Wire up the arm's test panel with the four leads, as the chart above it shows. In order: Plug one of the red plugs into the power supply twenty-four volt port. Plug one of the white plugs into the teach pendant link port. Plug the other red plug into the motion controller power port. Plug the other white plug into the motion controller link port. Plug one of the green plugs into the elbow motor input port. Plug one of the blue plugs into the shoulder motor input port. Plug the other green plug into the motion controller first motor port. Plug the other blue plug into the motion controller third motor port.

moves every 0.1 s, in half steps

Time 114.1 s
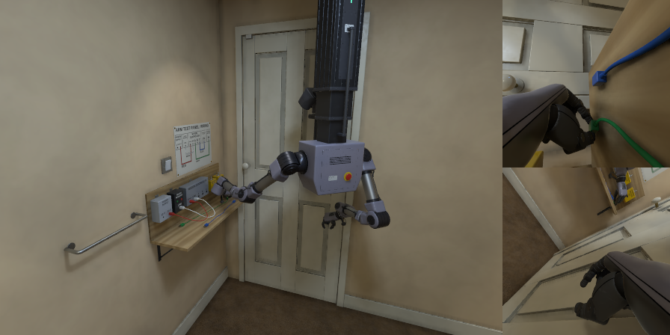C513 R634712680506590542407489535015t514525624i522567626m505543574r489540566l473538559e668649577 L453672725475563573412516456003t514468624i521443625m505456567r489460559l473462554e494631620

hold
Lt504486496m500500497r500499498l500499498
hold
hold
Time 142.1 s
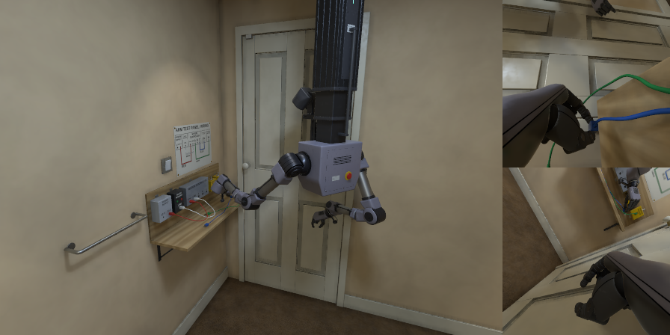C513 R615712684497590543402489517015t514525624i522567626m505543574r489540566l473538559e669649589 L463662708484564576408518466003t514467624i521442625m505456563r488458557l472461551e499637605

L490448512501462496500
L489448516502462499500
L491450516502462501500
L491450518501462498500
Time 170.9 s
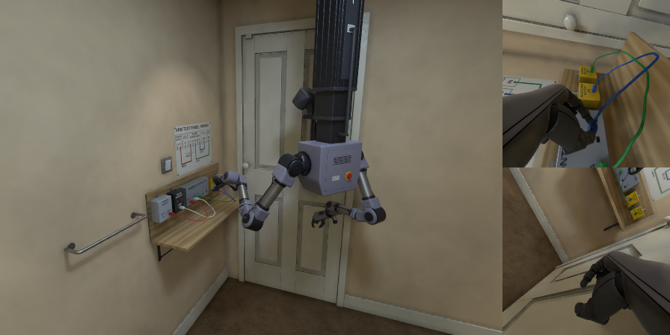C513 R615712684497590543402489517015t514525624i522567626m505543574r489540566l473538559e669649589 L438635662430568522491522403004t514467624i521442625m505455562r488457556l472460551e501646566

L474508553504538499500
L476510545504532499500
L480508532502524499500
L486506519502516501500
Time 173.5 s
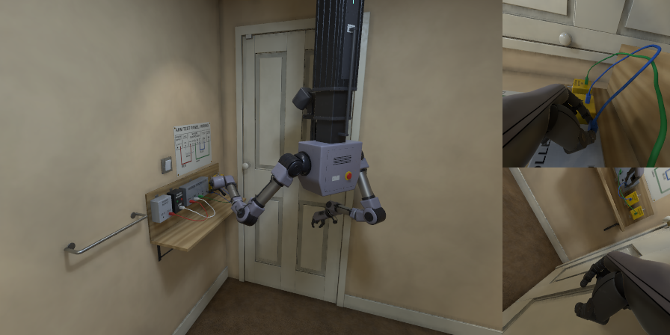C513 R615712684497590543402489517015t514525624i522567626m505543574r489540566l473538559e669649589 L431643675439567542466526410004t515467624i521442625m505455562r488457556l472460551e494642571

L490500505
L489500503
L488500505
L486500504
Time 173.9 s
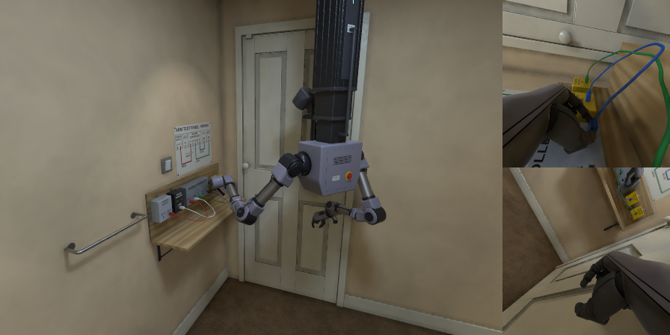C513 R616712684497590543402489517015t514525624i522567626m505543574r489540566l473538559e669649589 L429643676439567542466526410004t516467624i521442625m505455562r488457556l472460551e494641572

L500500500
Lt502487496i499515494
hold
hold
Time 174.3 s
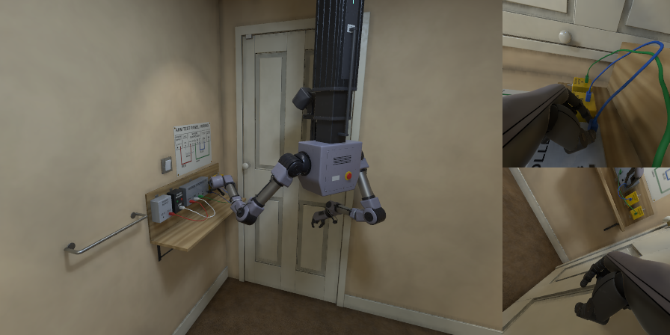C513 R615712684497590543402489517015t514525624i522567626m505543574r489540566l473538559e669649589 L429643676439567542466526410003t516466623i521441625m505455562r488457556l472460551e494641572

hold
hold
L498500499500502500500t503481493i498521490m500500501r500500501l500500501
L494498500499506498500t505471487i498530483
L487498500499510498500t505470487i498531483
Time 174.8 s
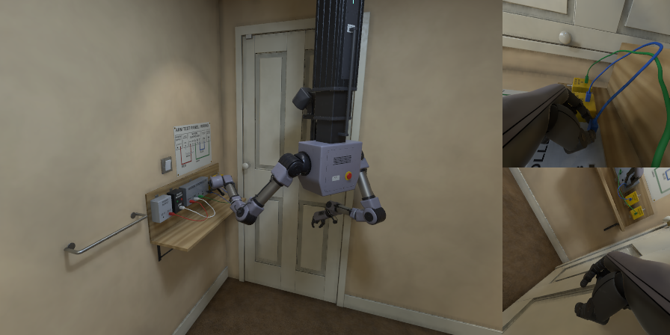C513 R616712684497590543402489517015t514525624i522567626m505543574r489540566l473538559e669649589 L429643675440568543465526410003t515466623i521442625m505455563r488457556l472460551e493640572

L484496504
L484496506m500500499r500500499l500500499
L485496508t506469486
L483498509
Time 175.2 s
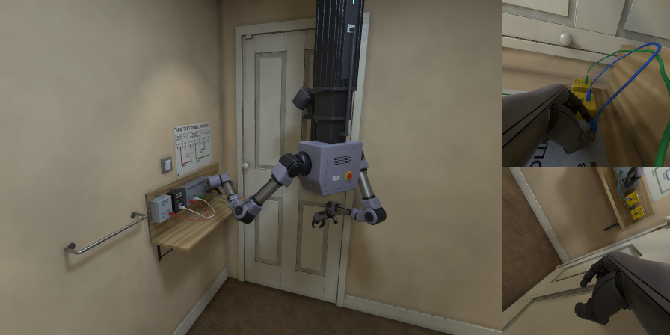C513 R616712683497590543402489517015t514525624i522567626m505543574r489540566l473538559e669649589 L428643676442568544462526411003t515466623i521443625m505455563r488457556l472460551e491638572

L478498510
L476498510t504470486
L476496510
L476496510
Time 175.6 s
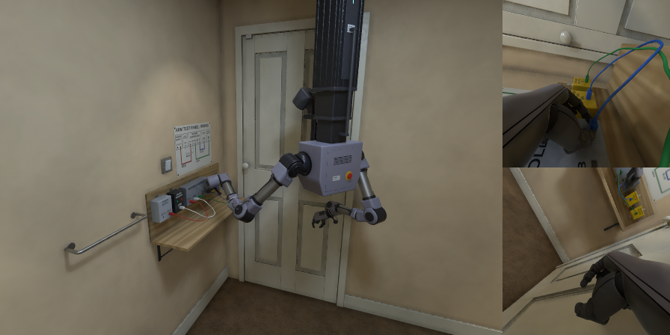C513 R616712683498590543402489517015t514525624i522567626m505543574r489540566l473538559e669649589 L426643676443569544462526411002t515466623i521442625m505455562r488457556l472460550e490638574

L479496508
L484496506
L489498503
L491498504
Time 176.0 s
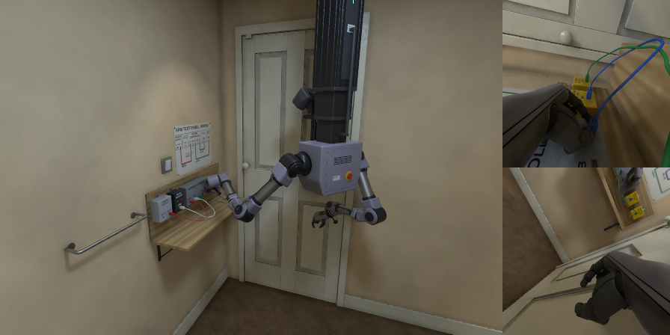C513 R616712684498590543402489517015t514525624i522567626m505543574r489540566l473538559e669649589 L426643676443569545462526411002t515466623i521442625m505455562r488457556l472460550e490638574

hold
hold
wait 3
L496498501
L502498501
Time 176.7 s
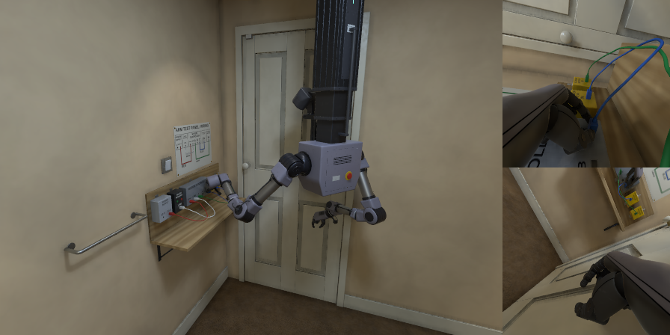C513 R616712684497590543402489517015t514525624i522567626m505543574r489540566l473538559e669649589 L426643676442568544462526411002t515466623i521442625m505455562r488457556l472460550e491638573

L502496501
hold
hold
hold
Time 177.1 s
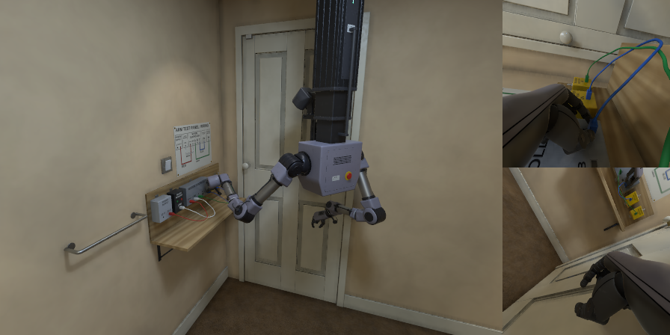C513 R616712684497590543402489517015t514525624i522567626m505543574r489540566l473538559e669649589 L427643676442568544462526411002t514466623i521442625m505455562r488457556l472460550e491638573

hold
L502498501
L502498499
Lt506470487
hold
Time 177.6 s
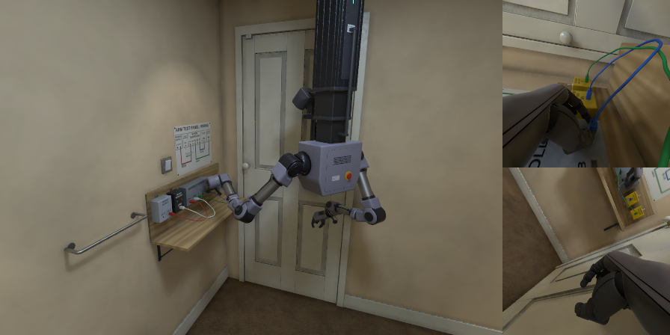C513 R615712684497590543402489517015t514525624i522567626m505543574r489540566l473538559e669649589 L427643676442568545462526411002t514466623i521442625m505455562r488457556l472460550e491639573

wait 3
L502498501t504484495i499516493
L499498502t500500499i500501500
Lt500501500i500499500
L498498501
Li500499500
